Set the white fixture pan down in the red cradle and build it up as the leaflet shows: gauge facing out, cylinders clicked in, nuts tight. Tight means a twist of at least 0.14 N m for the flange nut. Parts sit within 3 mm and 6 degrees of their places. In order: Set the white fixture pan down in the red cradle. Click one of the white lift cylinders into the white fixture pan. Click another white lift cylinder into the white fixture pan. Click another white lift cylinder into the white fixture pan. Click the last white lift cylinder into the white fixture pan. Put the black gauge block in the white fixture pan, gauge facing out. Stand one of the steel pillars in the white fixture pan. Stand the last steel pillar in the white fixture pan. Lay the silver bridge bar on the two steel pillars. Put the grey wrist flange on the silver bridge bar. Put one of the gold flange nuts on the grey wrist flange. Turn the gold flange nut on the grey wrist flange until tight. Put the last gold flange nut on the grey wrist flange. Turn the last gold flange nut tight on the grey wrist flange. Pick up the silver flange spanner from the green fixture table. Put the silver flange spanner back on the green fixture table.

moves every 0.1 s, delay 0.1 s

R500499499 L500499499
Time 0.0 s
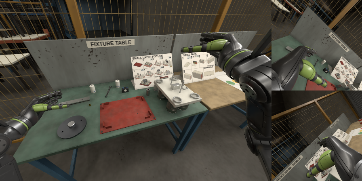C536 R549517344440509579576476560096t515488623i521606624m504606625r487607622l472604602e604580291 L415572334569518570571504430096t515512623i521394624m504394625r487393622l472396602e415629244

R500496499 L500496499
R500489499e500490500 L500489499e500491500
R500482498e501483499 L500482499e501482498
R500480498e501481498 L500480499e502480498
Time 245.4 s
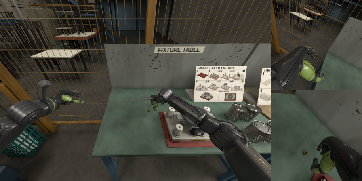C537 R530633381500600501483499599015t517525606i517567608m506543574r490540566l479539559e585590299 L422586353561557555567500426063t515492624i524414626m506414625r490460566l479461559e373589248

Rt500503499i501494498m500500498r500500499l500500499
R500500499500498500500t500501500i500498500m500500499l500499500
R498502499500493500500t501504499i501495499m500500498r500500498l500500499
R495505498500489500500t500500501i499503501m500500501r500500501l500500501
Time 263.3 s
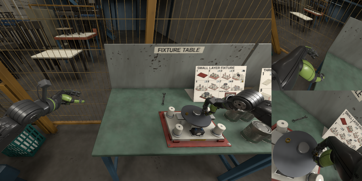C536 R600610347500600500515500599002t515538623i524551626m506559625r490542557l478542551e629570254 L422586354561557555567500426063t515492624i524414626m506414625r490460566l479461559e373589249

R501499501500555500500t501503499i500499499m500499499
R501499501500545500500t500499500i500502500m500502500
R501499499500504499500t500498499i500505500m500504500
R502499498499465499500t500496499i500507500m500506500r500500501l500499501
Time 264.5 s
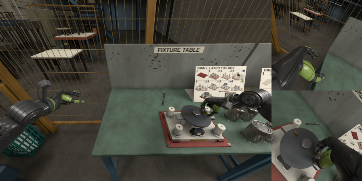C536 R600610347500600500460500592015t515532624i524562625m506561626r490540565l479539559e629570253 L422586354561557555567500426063t515492624i524414626m506414625r490460566l479461559e373590248

R501499499500451500500t500503500i499500500m500500499
R500500499500448500500t500503501i500501500m500500499
R500499498500448499500t500504500e476502548
R500498498500479499500t500505500
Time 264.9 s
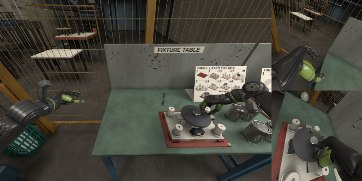C536 R601610347500600500409500542011t515535624i524561626m506560626r490540566l479539559e622576267 L422586354561557555567500426063t515492624i524414626m506414625r490460566l479461559e373589248

R500498498500523500500t500506500
R500499496500547500500t501505498i499496499m500497499
R499498497500551500500t502510496i499493498m500494498r500500498l500500498
R498499499501549500500t503515494i498490497m499490496r500500497l501500497
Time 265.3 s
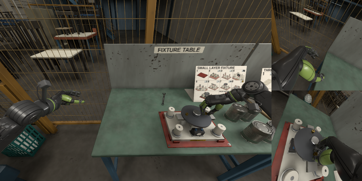C537 R601610347500600500416500554008t514539625i524562626m507561626r490540566l479539559e624575263 L422586353561557555567500426063t515492624i524414626m506414625r490460566l479461559e373589247

R498499500501546500500t503515494m499489495
R498498500501543500500t502515494r500500497l501501497
R498498500501543500500r500500497
R498498500501542501500l500500498
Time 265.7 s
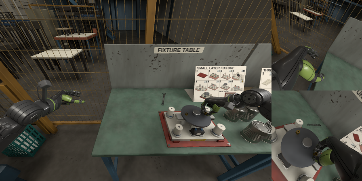C536 R600610347501600499470501595006t515538624i523559625m506559625r490540563l479540556e629570253 L422586354561557555567500426063t515492624i524414626m506414625r490460566l479461559e373590248

R499498500501544501500t502516494i499493498m500492497r500500497l500500498
R499498501501549500500
R499498501501545500500r500501497l500501498
R500498501500525500500
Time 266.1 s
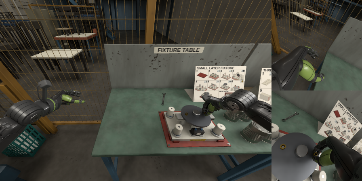C536 R600610347500600500537500593006t515538624i524559625m506559625r490540559l479540553e627574257 L422586354561557555567500426063t515492624i524414626m506414625r490460566l479461559e373590249

hold
R500498500500501500500t501517494i499495498m499493496r500501499l500501499
hold
R500498500500500500500
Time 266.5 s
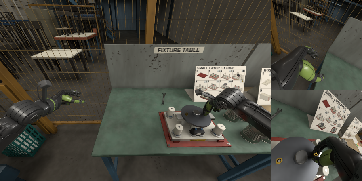C536 R600610348500600501557500582006t515537624i523558625m506559625r490541557l478541552e625577262 L422586354561557555567500426063t515492624i524414626m506414625r490460566l479461559e373590248

Rt502518493r499501499l500500499
hold
R501498500500508500500t501511496i500497499m500496498r500501500
R501498501500530500500t500502500i500499500m500499500r501500500l500500501
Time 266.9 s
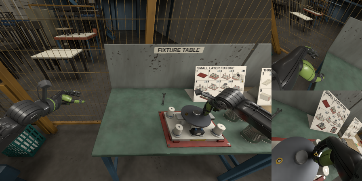C536 R600610347500600501559499581006t514538624i523558625m506559625r490542556l478542551e625577262 L422586354561557555567500426063t515492624i524414626m506414625r490460566l479461559e373590248

R500498501500530500500t500498500i500502500m500502500r501499501
R500499500499494500500t500497500i500504500m500504500
R500500498499460500500t501493499i500507500m500507500r500499502l501500501
R502499495499447500500t501493499i500505500m500505500r499500503l500500503
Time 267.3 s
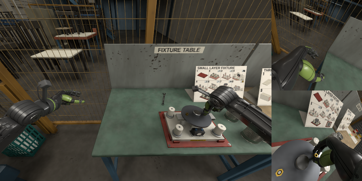C537 R600610348500600500566500575013t514534625i524561625m506561625r491541557l478542552e622580266 L422586354561557555567500426063t515492624i524414626m506414625r490460566l479461559e373590247

R502499495500446500500m500502500r499499503l501498505
R501498498501451500500t501498500l500499503
R500498500500455501500t501502500i500499500m501498500r500499506l501498505
R500499500500457501500t500504500i500496500m501496500
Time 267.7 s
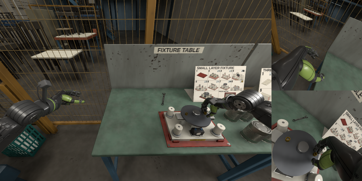C536 R600610347501600500496500600022t515528624i524564625m506565625r490540561l478540556e629571253 L422586354561557555567500426063t515492624i524414626m506414625r490460566l479461559e373590249

R501499500501458501500m500496500
R501499499500457500500t500503500i500496500m500496500
R501499499500454500500t500502500i500496500m500496500
R501499499500451500500t500502501i500501500m500496500
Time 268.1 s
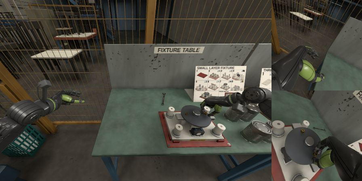C536 R601610347501600500436501577014t515532624i524561625m506560625r490540566l479539560e628572256 L422586354561557555567500426063t515492624i524414626m506414625r490460566l479461559e373590248

R501499499500448500500t500499501i500499500m500499500e479508545
R500499499500451500500t501504499i499496499m500498499r500500499l500500499
R499498498500487500500t501510496i499493498m500496497r500500497l500500497
R499499497500529499500t502514495i498492497m500494497l501500497
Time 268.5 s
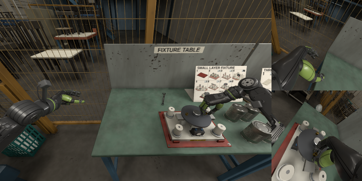C537 R601610347499600500402499520009t515535624i524559625m506558625r490540565l479539559e619576273 L422586353561557555567500426063t515492624i524414626m506414625r490460566l479461559e373589247

R501498495500549499500r500500497
R500498496501551500500t502511496i498492497m500494498r500500497l501501497
R499498498501548500500m500492497
R498498499500545501500t501509497i499491497r500500497l500500498
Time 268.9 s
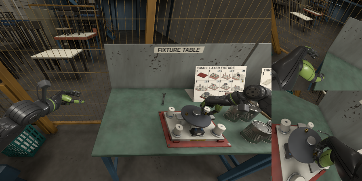C536 R601610347501600500437500577005t515539622i523559625m506558625r490540561l479540555e626574258 L422586353561557555567500426063t515492624i524414626m506414625r490460566l479461559e373589248

R498498499500543501500i499490497r500501497l500500498
R498498499501543500500t501510497l500500498
R498499499501543500500m499492496r500501498l500501498
R498499499501546500500t501512496r500501498
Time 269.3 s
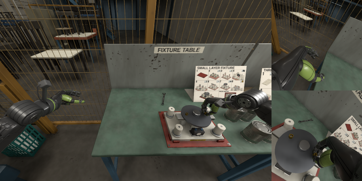C536 R600610347500600500496500600005t515538623i525557625m507557624r490541558l479540553e629570252 L422586354561557555567500426063t515492624i524414626m506414625r490460566l479461559e373589248

R498499500501551500500
R499498501501555500500t501506498i499496499m500496499r500501500
R499498501500555500500t500499500i500501500m501501500r500499501l500500501
R499498501500530500500t500498500i500502500m501503501
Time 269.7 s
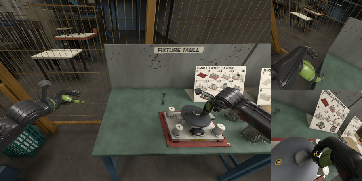C536 R600610348500600500567500574005t515537623i525557625m506556624r490541557l479541552e624578263 L422586354561557555567500426063t515492624i524414626m506414625r490460566l479461559e373590248

R500499500501487499500t500496500i500504500m500505500
R500499498501456500500i500505500m500504500
R500498496500445500500m500503500
R501497497500447500500i500503500m500503500r500500501l500499501
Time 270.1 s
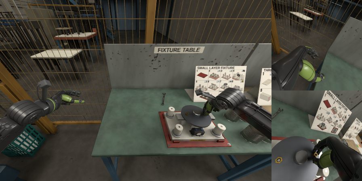C536 R600611347500600499546501589014t515533623i525562625m506561625r490540558l478540553e625578261 L422586353561557555567500426063t515492624i524414626m506414625r490460566l479461559e373589248

R501498499501453500500t500498500r500500502l500500502
R501499500501456500500t500502501i499496500m500496500r500500508l501499507
R501498500501457501500t500502501i499496500m500497501
R501498500501458501500i499496500m500496501
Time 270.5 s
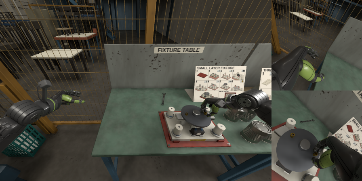C536 R600611347501600499476501597014t515533624i524562625m506561625r491540563l479539557e629570252 L422586354561557555567500426063t515492624i524414626m506414625r490460566l479461559e373590248

R501498499501457500500t500503500i500501500m500502500l500500501
R501499498500454500500t500504500
R500499499500450500500
R500499500500447500500t500503500
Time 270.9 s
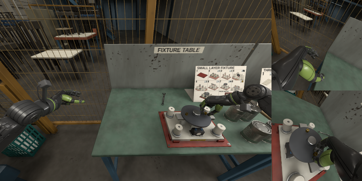C536 R601610347500600500421500561011t515537624i524562625m506563625r490540566l479539560e626575260 L422586354561557555567500426063t515492624i524414626m506414625r490460566l479461559e373590248

R500499500500456499500t500504500
R499499499500495499500t500503499i499498500m500497499e499497504
R499499498500535499500t501509496i499495498m500494498r500500498l500500498
R499498496500550500500t501516493i499492497m500492497r500500497l501500497
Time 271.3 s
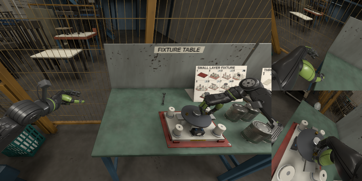C537 R601610347500600500406500534009t515538624i524562625m506561625r490540566l479539560e620576271 L422586353561557555567500426063t515492624i524414626m506414625r490460566l479461559e373589247

R499498497501551500500
R498498499501547500500t503513495r500500497l501501497
R497497500501545500500m499493497r500500497
R497497500501544500500l500500498
